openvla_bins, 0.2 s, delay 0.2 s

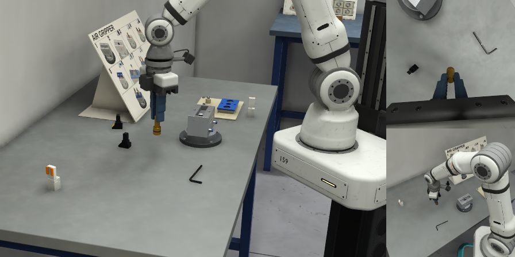R -91 -33 1530, -4 93 37, 59 32 -74, 13. Base. Camera 681, 4 -93 -37

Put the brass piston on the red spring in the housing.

152 108 156 128 128 128 0 128 128 128
